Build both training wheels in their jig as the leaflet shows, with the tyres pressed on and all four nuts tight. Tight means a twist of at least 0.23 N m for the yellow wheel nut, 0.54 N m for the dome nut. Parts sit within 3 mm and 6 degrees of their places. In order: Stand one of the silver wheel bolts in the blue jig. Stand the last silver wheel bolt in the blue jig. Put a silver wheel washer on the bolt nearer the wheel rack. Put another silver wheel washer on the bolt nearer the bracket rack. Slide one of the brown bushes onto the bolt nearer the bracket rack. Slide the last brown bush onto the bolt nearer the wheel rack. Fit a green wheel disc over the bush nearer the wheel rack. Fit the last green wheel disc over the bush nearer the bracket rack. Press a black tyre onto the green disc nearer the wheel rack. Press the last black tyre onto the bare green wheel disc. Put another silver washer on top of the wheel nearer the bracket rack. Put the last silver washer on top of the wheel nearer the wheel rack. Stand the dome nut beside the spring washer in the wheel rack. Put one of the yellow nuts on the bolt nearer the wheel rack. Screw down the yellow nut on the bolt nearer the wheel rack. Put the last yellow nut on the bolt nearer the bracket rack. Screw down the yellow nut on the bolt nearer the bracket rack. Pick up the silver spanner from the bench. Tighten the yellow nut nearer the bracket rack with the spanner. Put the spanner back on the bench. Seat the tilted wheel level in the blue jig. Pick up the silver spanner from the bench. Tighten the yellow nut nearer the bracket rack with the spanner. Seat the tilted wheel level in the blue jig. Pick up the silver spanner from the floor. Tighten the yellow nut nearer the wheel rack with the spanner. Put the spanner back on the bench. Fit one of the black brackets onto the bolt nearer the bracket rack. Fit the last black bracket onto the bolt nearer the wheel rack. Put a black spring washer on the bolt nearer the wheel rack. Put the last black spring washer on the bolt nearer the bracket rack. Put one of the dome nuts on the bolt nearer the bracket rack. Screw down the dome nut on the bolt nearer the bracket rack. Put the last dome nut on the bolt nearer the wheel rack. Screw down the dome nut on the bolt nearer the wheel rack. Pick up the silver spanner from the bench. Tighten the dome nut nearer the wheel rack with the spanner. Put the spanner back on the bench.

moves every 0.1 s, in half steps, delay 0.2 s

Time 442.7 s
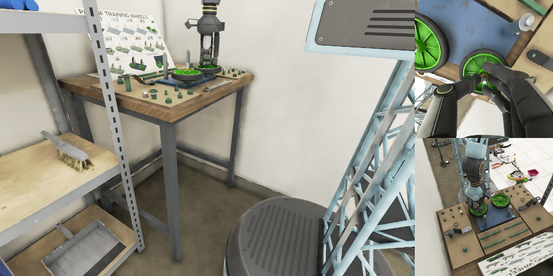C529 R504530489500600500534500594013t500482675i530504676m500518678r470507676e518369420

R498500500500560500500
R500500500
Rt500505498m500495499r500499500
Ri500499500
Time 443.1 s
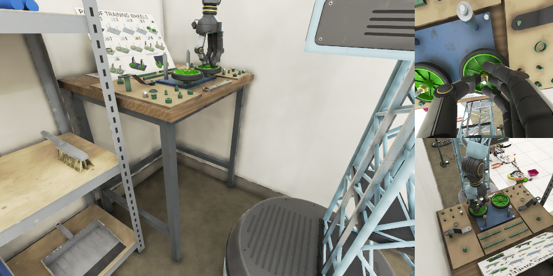C529 R504530489500600500577500564010t500484675i530504676m500517678r470507676e513371417

Rt500498502i500502502m500501501r500502502
R500508498500502498500t500502502r500500502e489508496
R500508498500526500500
R498510498500556500500t500503501r500499500
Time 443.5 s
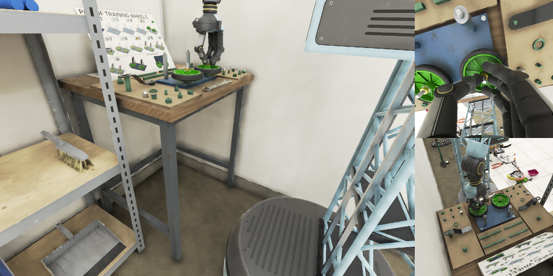C529 R504529489500600500577500564011t500484675i530505677m500518678r470507677e513371416

R502510500500576500500t500504501
R502510498498580498500t500505500
R502510498498582500500t500505500
R502510498500580500500t500502499m500497499r500499500
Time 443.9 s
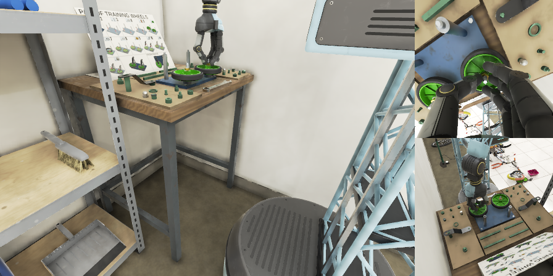C529 R504529489500600500596500529011t500486676i530506678m500520679r470506678e507374411

R504512499500556498500t500505498i500498499m500495498r500498499
R503512496498526498500t500508496i500497498m500493498r500496498
hold
Ri500498499
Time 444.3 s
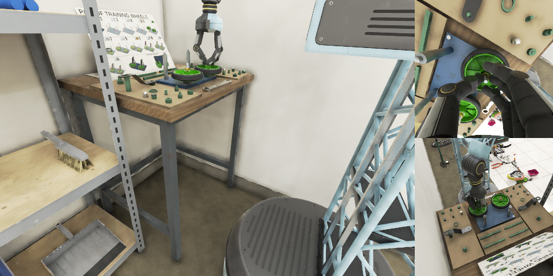C529 R504529489500600500599500483011t500487676i530505678m500521678r470505678e502377408

Rr500499500
hold
R504510499t500504499i500503501m500495499r500503501
R504508499t500494500i500514502m500500499r500514502
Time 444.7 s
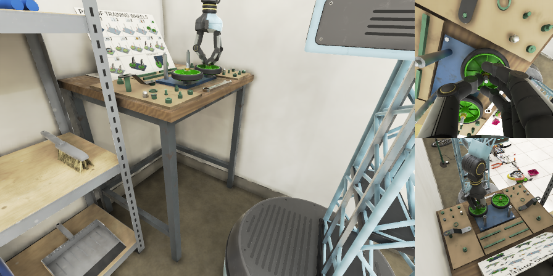C529 R504529489500600500598500482011t500487675i530503676m500521679r470503676e502377408

Rt500484501i500523502m500506500r500523502
R502506498t500483501i500519501m500507500r500520501
R502502498t500486501i500515500m500507500r500515500
R500496498
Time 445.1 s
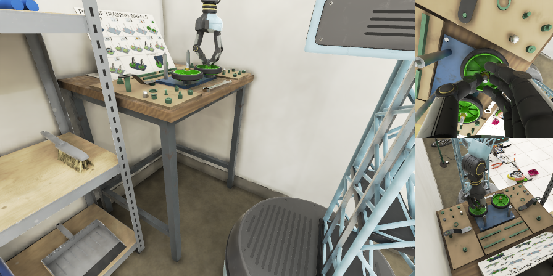C529 R504530489500600500598500482020t500480676i530518678m500523678r470518678e502378408

R500486500
R500472500e504488482
R502472500
R502484500
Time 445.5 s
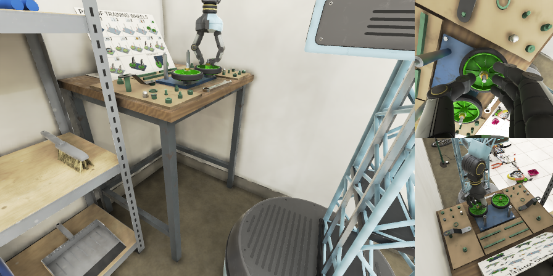C529 R504528489500600500598500482035t500470676i530528678m500528678r470528678e503376407

hold
hold
hold
R502482490
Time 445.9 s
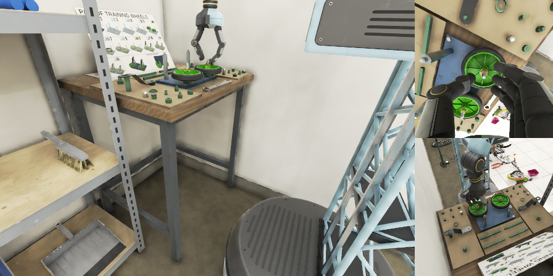C529 R504525489500600500598500482035t500470676i530529678m500528678r470528678e503375406

R506468479500502500500t500498500i500501500m500501500r500501500
R514472450502514500500t500495500i500505500m500505500r500505500
R524492423500528500500t500499500i500501500m500501500r500501500
R527504407500536500500t500496500i500504500m500504500r500504500
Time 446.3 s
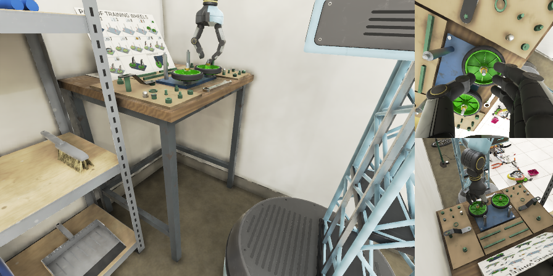C529 R505521486500600500598500481037t500469676i530529678m500529678r470529678e505371401

R528506410500536500500t500494500i500505500m500506500r500506500
R525518426500530500500t500491500i500509500m500509500r500509500
R519530445498522498500t500489500i500511500m500511500r500511500
R517540456498518498500t500490500i500510500m500510500r500510500
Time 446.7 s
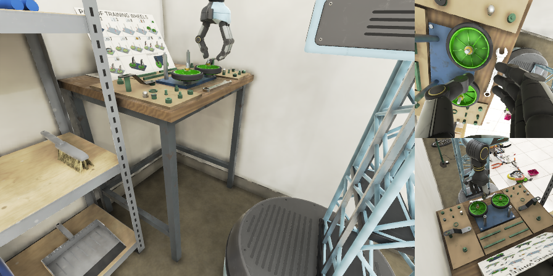C529 R510521468499600501591501458047t500464676i530534678m500534678r470534678e508366391

R516538460498518500500
R512524472
R506508491500504500500m500501500
hold
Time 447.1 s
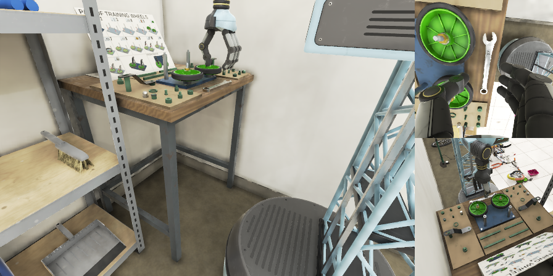C529 R514529459500600500584500446067t500454676i530545678m500545678r470545678e506367391

hold
Rt500499500i500501500r500501500
Rt500492502i500512501m500507502r500511501
Rt500479504i500534501m500521503r500534501
Rt500464502i500564488m500530502r500564488
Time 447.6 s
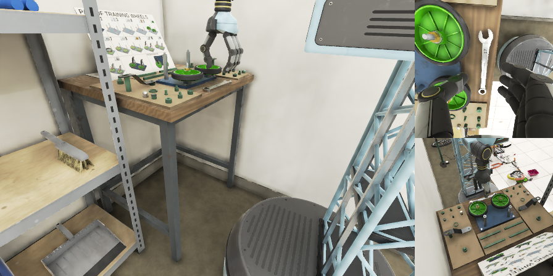C529 R514529459500600500584500446069t500453676i530546678m500545678r470546678e506367390

Rt500462498i500558485m500537498r500558485
Rt500472496i500540483m500527497r500540483
Rt500486497i500521486m500516497r500522486
Ri500513490r500512491
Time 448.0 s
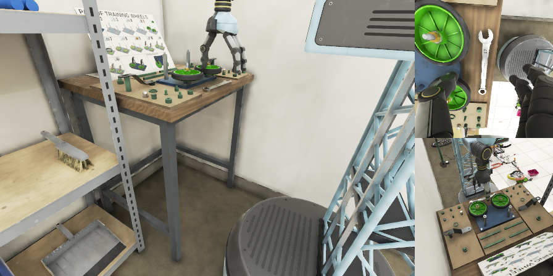C529 R514529459500600500584500446139t500418679i530608669m500581680r470608669e506367390

Rt500497499r500508493
Rt500499499m500499500
Rt500503499m500495500r500502498
R500502500t500507500m500492500
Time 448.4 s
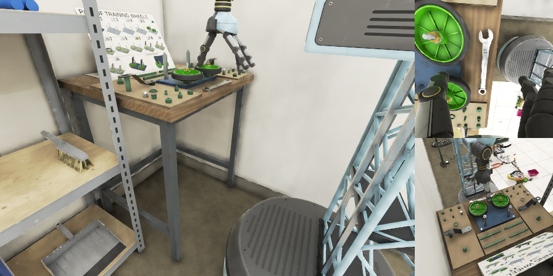C529 R514529459500600500584500446152t500409676i530625657m500590678r470623658e506367390

R500502500498500498500t500510500m500490500
R500504500t500511499m500490499
Rt500509499m500490499
Rt500507499m500490499
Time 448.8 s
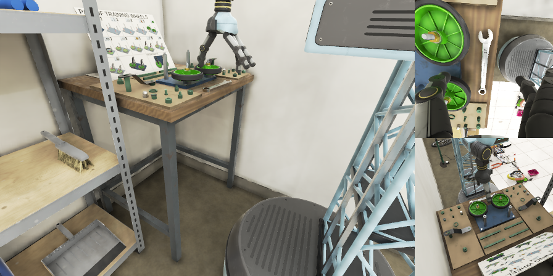C529 R514529459501600500584499446140t500417677i530625657m500580679r470625656e505368390

R500502500t500506500m500489500
Rt500506500m500489500
R500502500498500498500t500507500m500489500
R500502500t500508500m500489500
